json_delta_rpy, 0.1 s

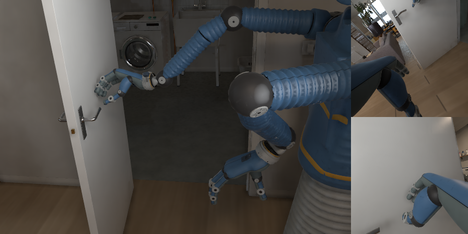R 1105 -198 1035, 74 39 -55, 65 -64 41, 52, tips 27 36 198, 37 114 199, 7 114 200, -22 115 194. L 449 203 798, 0 0 -100, -100 0 0, 154, tips 26 17 196, 37 -167 198, 7 -168 200, -22 -169 194. Camera 478 1333 1701, 16 -88 -45, -99 -15 -5

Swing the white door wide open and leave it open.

{"right": {"position": {"x": 9.0, "y": 0.2, "z": 7.9}, "rotation": {"roll": 0.5, "pitch": 0.0, "yaw": 0.2}}}
